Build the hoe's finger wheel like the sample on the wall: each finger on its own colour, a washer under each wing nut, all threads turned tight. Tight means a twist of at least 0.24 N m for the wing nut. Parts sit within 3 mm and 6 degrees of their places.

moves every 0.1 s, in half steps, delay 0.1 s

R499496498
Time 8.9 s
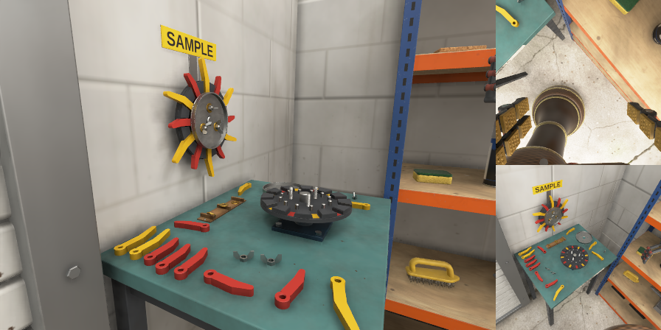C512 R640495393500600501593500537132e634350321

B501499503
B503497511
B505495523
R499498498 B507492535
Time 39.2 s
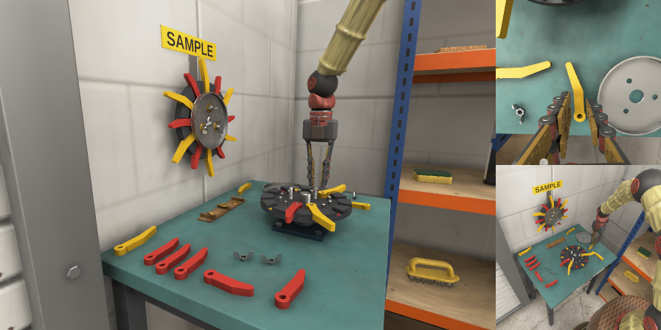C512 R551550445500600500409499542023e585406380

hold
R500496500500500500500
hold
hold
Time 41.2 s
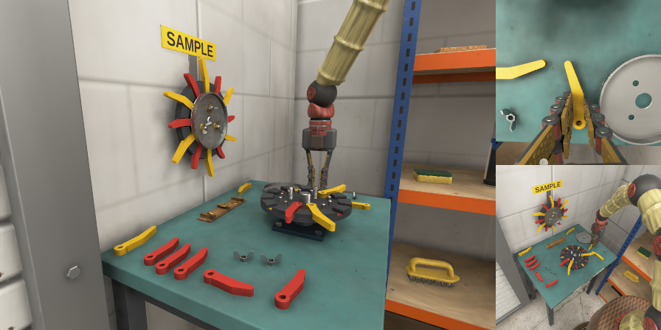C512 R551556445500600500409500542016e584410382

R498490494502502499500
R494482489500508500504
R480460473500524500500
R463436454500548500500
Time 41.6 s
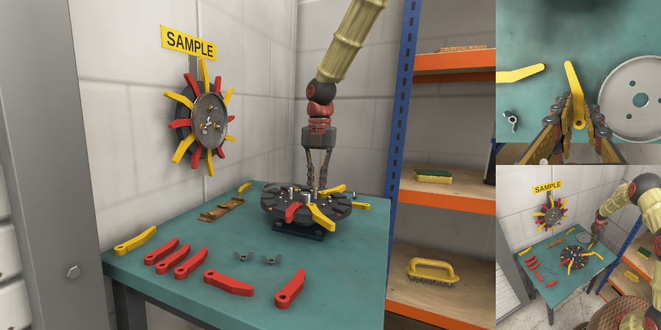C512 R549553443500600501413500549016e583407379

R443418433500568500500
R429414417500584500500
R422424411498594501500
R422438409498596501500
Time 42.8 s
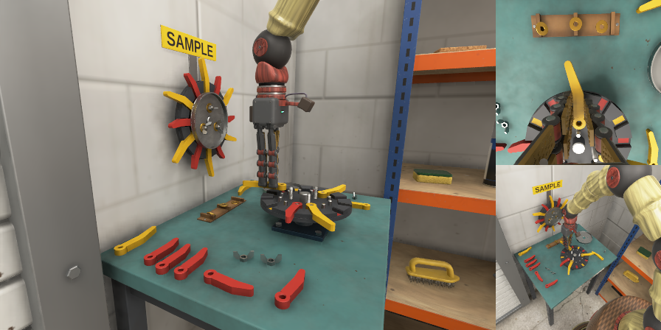C512 R512537401499600501548500588016e566392353

hold
hold
hold
R501500497
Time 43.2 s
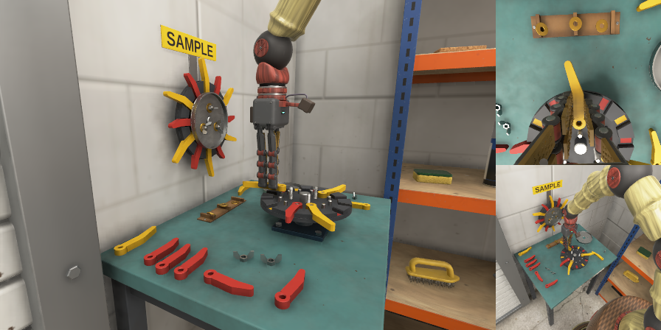C512 R512537401499600500548500588016e566392353

R503504497500498500500
R503506497
R501504497
R501504497
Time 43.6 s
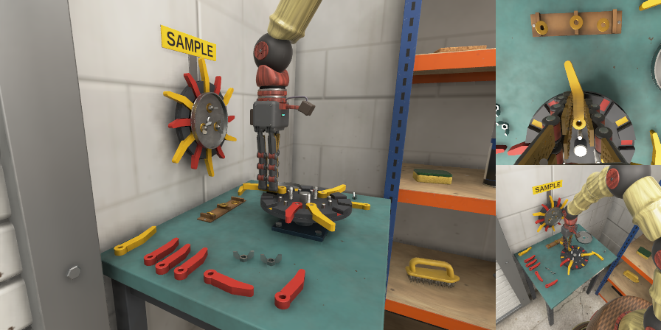C512 R512539401499600500548500588016e566393353

R501504497
R501504497
R501504497
R501502497
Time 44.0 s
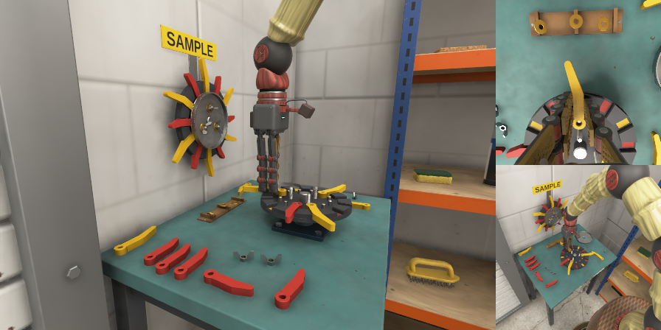C512 R512540401499600500548500588016e565394354

hold
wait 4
R503496497
hold
hold
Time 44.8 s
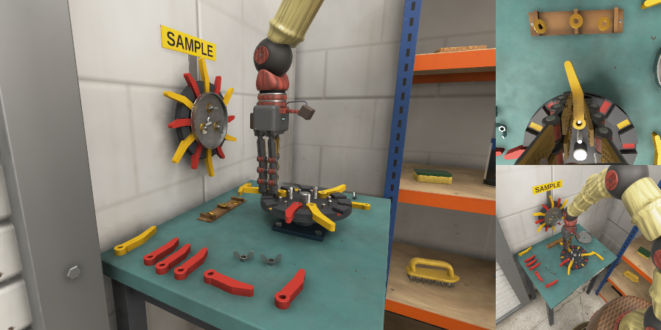C512 R512541401499600500548500588016e565394354

R501496497500500500510
R501496497500500500507
hold
hold
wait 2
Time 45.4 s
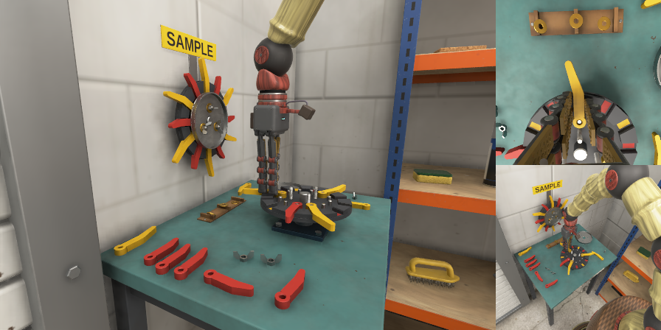C512 R512540401499600500548500588023e565394354

R501494496
R499486490
R494478477
R483480446500502500500
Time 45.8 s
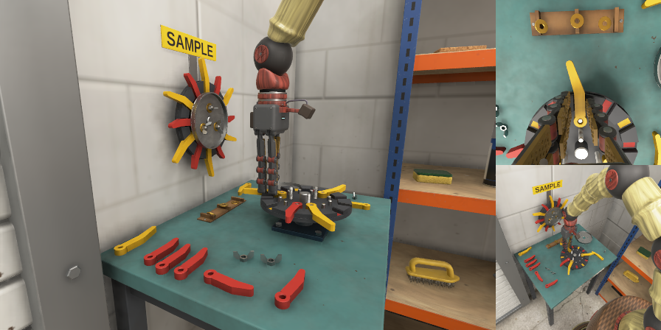C512 R512539400499600500548500588023e566392352

R474486418
R465494394502504499500
R457496384500506500500
R457498377500506500500
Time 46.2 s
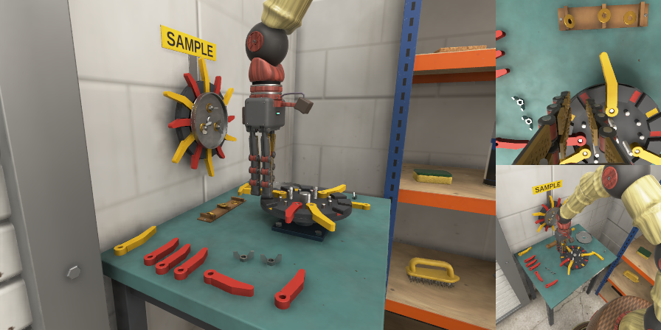C512 R504537378499600501550499586023e562389341

R458502379498504501500
R460518378498504501500
R461536382498506501500
R465552394
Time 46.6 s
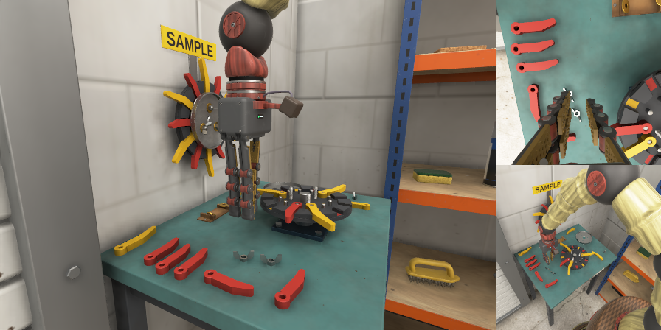C512 R495542353500600501554499584023e554390328

R470554413498504501500
R481538445
R493520475
R500506494
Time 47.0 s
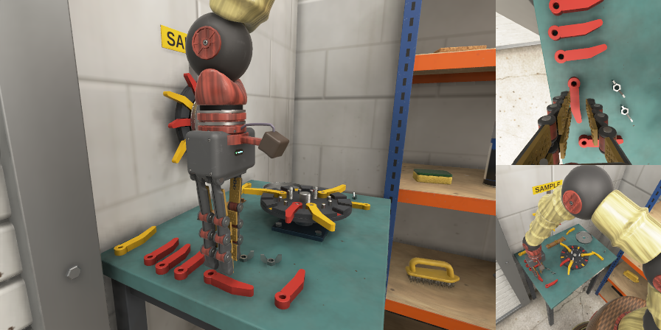C512 R490550339500600501555499584023e548396321

hold
hold
hold
hold
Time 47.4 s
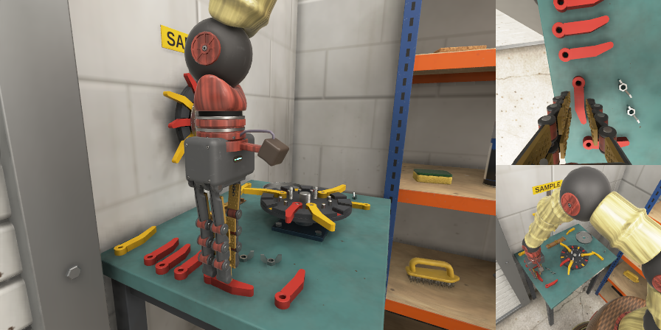C512 R490551339500600500555500584023e548396321

R503496503
R504496505
hold
hold
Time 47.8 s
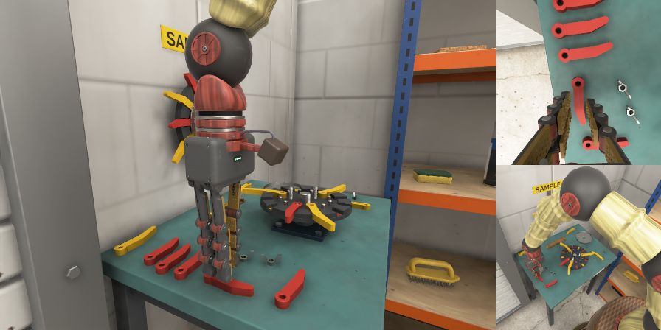C512 R490551339500600500555500584023e548396322

hold
R503500501
R503502501
R503508501
R503514501
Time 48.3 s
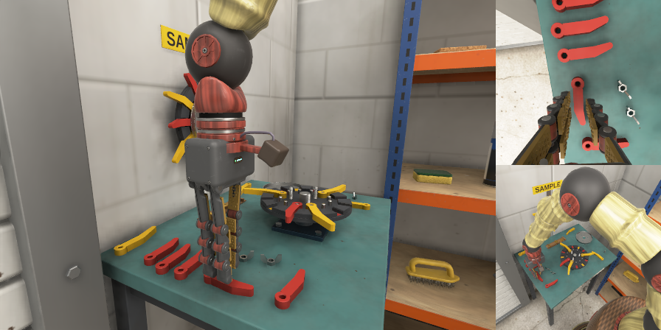C512 R490552339500600500555500584023e547397322

R504520501
R504518501
R504512501
R503504501501500502488
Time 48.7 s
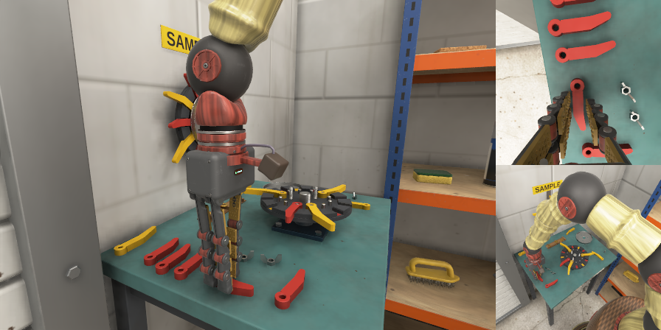C512 R490556339500600500555500584023e546400323

hold
hold
hold
hold
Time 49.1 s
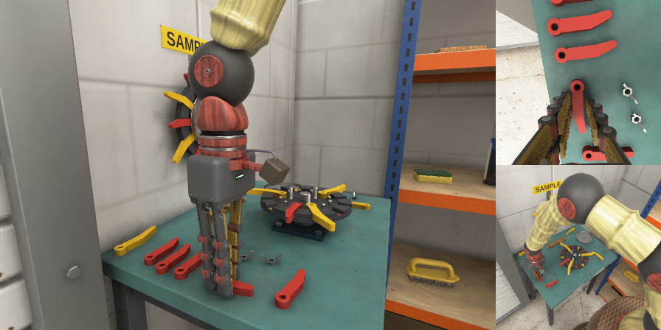C512 R490557339499600501555500584017e546400322

Re484506503
hold
hold
R503496501500502500494
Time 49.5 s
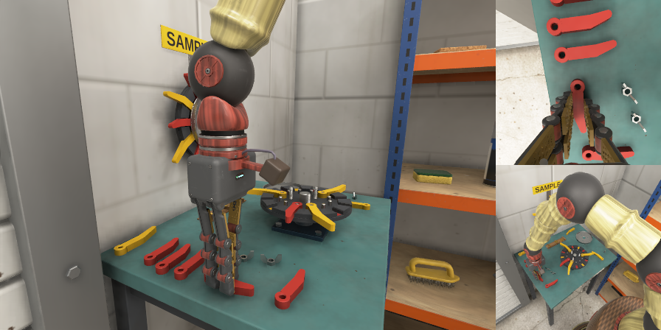C512 R490557339499600501555500584015e545400323

R508488504
R518474510500504500500
R541448526500510500500
R564426543500516500500
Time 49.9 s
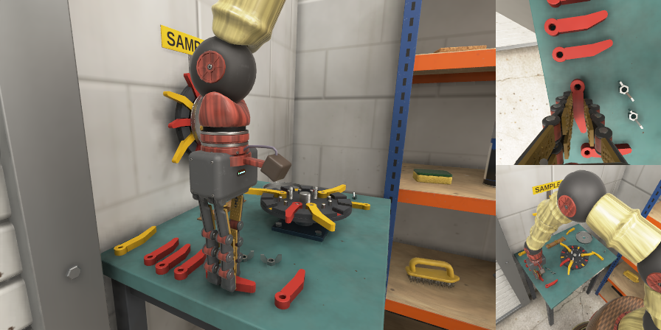C512 R494552342499600501558500581015e549395324

R586416557497520499500
R599420565499524498500
R602444568499526498500
R602468568501524497500
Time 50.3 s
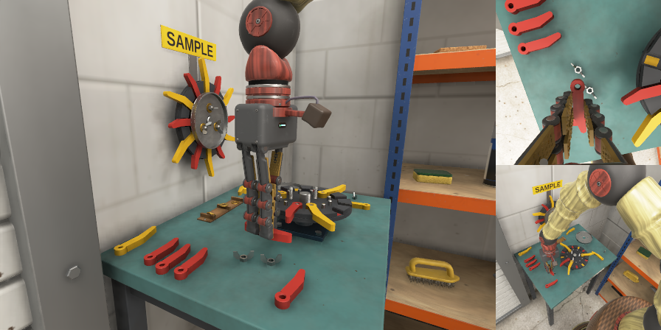C512 R511537353498600500569501572015e566380329

R603488570501524497500
R600496569501526497500
R591500559501524497500
R577502550501518497500
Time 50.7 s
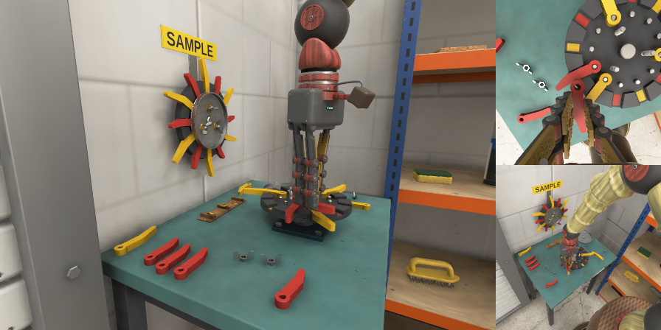C512 R532535368499600500581501558015e577377336

R552508533501512497500
R529514515
hold
R502502499
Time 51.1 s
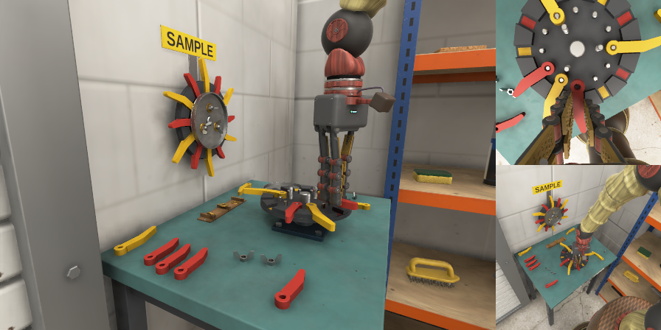C512 R541538374500600500585500552015e579378340

hold
hold
hold
hold
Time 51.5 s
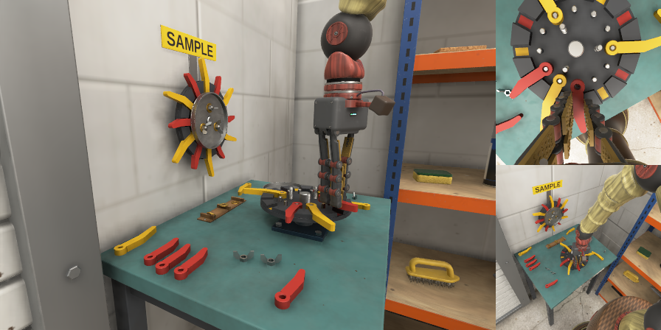C512 R541538374500600501585500552015e579378340

hold
R501496497
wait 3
R502500499
R502504499
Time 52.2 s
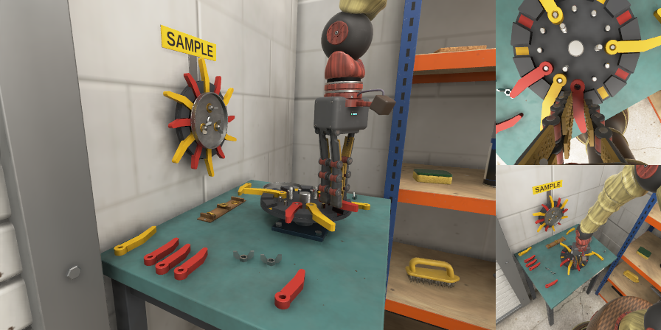C512 R541538374500600501585500552015e579378340

R503506497
R501504497
R502504499
R502504499
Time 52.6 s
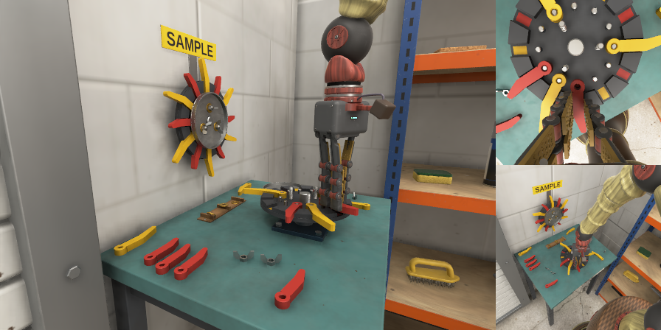C512 R541540374500600501585500552015e578379341

R502504499
R502502499500502500500
R502500499
hold
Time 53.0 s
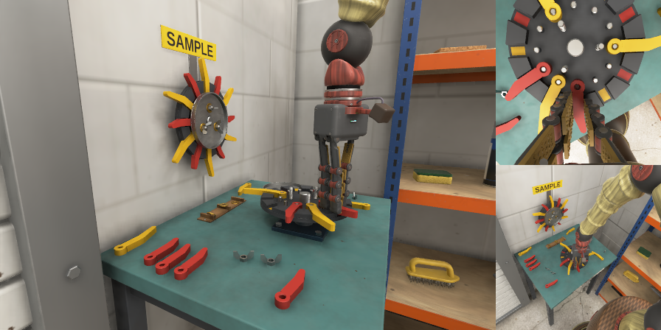C512 R541541374500600501586500552015e578380341

hold
hold
R501498497500500500510
R501498497500500500507
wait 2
R502498499
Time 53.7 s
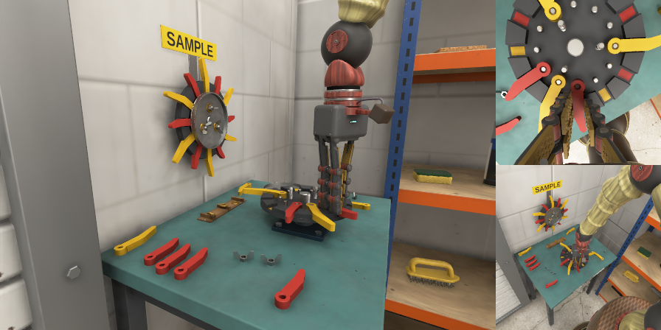C512 R541541374500600501586500552022e578380341

hold
R501492497
R501480496500502500500
R491466486500512500500
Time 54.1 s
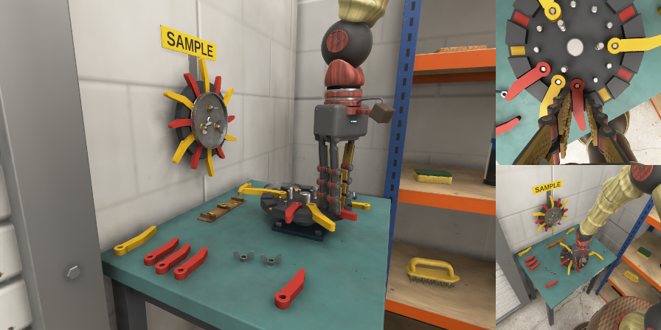C512 R541540373500600501586500551022e579379340

R478456467501530502500
R463468441500554500500
R443492416500576500500
R432524403500588500500
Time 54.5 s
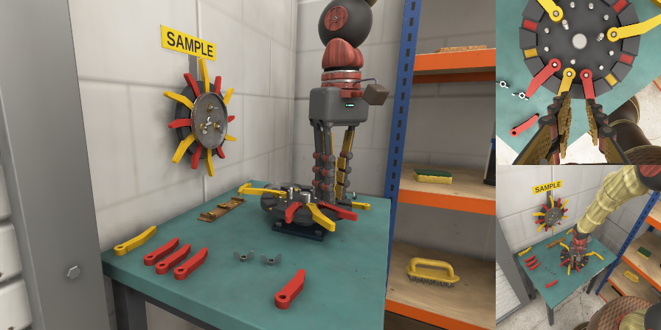C512 R533534362500600501599500517022e577375332

R431550399498592501500
R437564403498588501500
R444566413499582503500
R455552433499564504500
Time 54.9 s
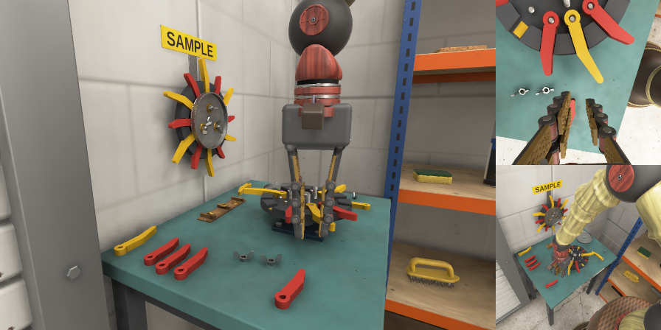C512 R520545344501600501592500461022e562384324

R475532460499540503500
R492514482499520503500
R499504496
hold
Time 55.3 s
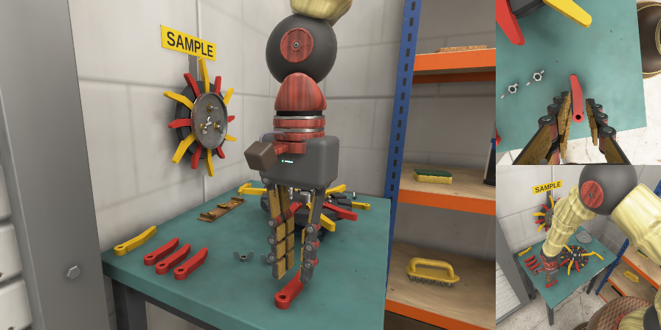C512 R515551336500600501578501438022e558388321

hold
hold
hold
hold
R503496503
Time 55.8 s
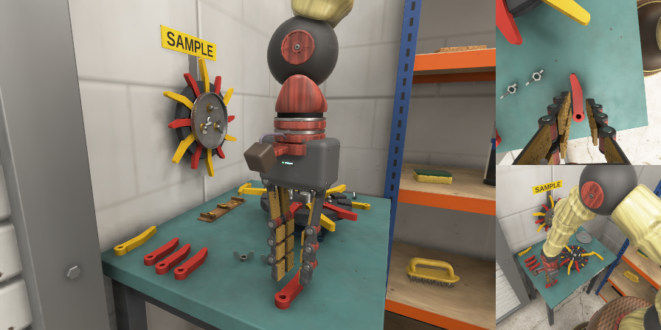C512 R515551336499600501579501438022e558388321

hold
hold
hold
R503502501
R503506501
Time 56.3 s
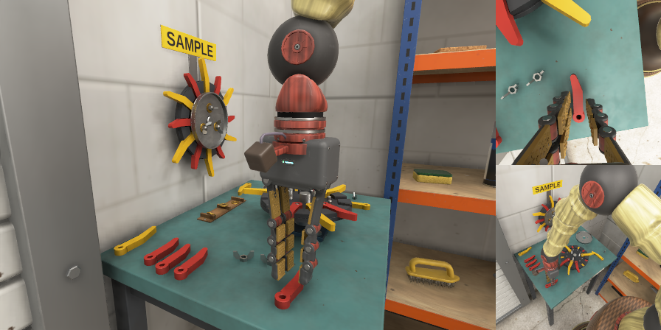C512 R515551336499600501579501438022e557388321

R503516501
R500522500
R502518499
R503510501500498500488
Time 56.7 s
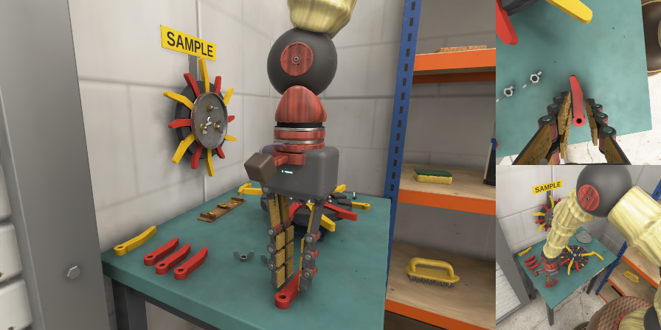C512 R514556336499600501579501438022e555391322

hold
hold
hold
hold
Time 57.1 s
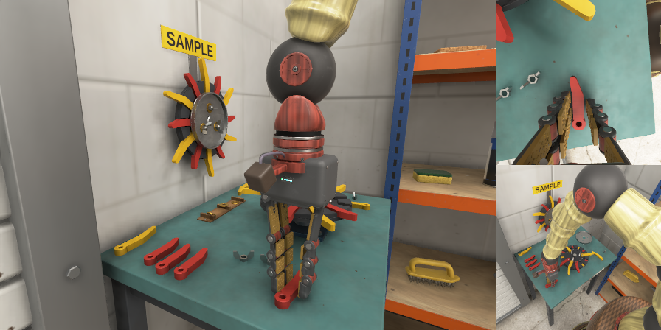C512 R515557336500600501579501439020e555392322

hold
hold
hold
R503496501500500500494
R503486501
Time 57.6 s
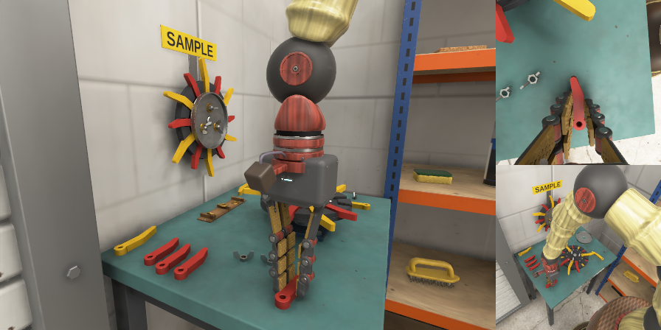C512 R515557336500600501579501439016e555392322

R503472501500502500500
R508446510500506500500
R519424525498512501500
R536412553498522501500
